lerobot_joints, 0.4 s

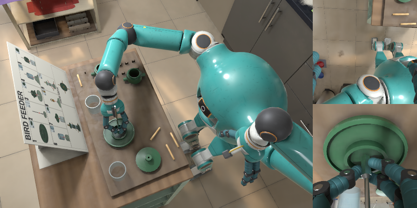R joints 106 57 -58 95 105 -79 -117, 534 -40 52, 1 45 -89, -100 1 0, 3, tips 0 -11 145, 12 13 146, -12 7 146. L joints 38 135 41 104 -28 115 -37, 262 264 315, 0 0 -100, 0 -100 0, 126, tips 0 75 145, 12 -74 147, -12 -74 147. Torso joints 380. Base. Camera 597 357 1019, -23 -41 -88, -93 37 7
{"right_j1.pos": 106.1, "right_j2.pos": 57.3, "right_j3.pos": -57.7, "right_j4.pos": 95.5, "right_j5.pos": 104.6, "right_j6.pos": -78.7, "right_j7.pos": -117.1, "right_grip.pos": 3, "right_thumb_x.pos": 0.0, "right_thumb_y.pos": -10.9, "right_thumb_z.pos": 144.8, "right_index_x.pos": 11.5, "right_index_y.pos": 12.8, "right_index_z.pos": 146.4, "right_middle_x.pos": -11.5, "right_middle_y.pos": 6.5, "right_middle_z.pos": 146.0, "left_j1.pos": 38.3, "left_j2.pos": 135.0, "left_j3.pos": 40.8, "left_j4.pos": 103.8, "left_j5.pos": -28.1, "left_j6.pos": 114.9, "left_j7.pos": -37.0, "left_grip.pos": 100, "left_thumb_x.pos": 0.0, "left_thumb_y.pos": 75.1, "left_thumb_z.pos": 145.4, "left_index_x.pos": 11.5, "left_index_y.pos": -74.1, "left_index_z.pos": 146.5, "left_middle_x.pos": -11.5, "left_middle_y.pos": -74.1, "left_middle_z.pos": 146.5, "t1.pos": 380.3, "forward.pos": 0.0, "left.pos": 0.0, "turn_left.pos": 0.0}

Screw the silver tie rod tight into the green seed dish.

{"right_j1.pos": 111.7, "right_j2.pos": 61.0, "right_j3.pos": -64.5, "right_j4.pos": 111.8, "right_j5.pos": 85.6, "right_j6.pos": -74.1, "right_j7.pos": -57.9, "right_grip.pos": 0, "right_thumb_x.pos": 0.0, "right_thumb_y.pos": 6.1, "right_thumb_z.pos": 136.7, "right_index_x.pos": 11.5, "right_index_y.pos": -2.9, "right_index_z.pos": 140.5, "right_middle_x.pos": -11.5, "right_middle_y.pos": -4.6, "right_middle_z.pos": 140.4, "left_j1.pos": 38.5, "left_j2.pos": 135.1, "left_j3.pos": 40.9, "left_j4.pos": 103.4, "left_j5.pos": -28.1, "left_j6.pos": 115.2, "left_j7.pos": -37.0, "left_grip.pos": 100, "left_thumb_x.pos": 0.0, "left_thumb_y.pos": 75.1, "left_thumb_z.pos": 145.4, "left_index_x.pos": 11.5, "left_index_y.pos": -74.1, "left_index_z.pos": 146.5, "left_middle_x.pos": -11.5, "left_middle_y.pos": -74.1, "left_middle_z.pos": 146.5, "t1.pos": 378.3, "forward.pos": 0.0, "left.pos": 0.0, "turn_left.pos": 0.0}
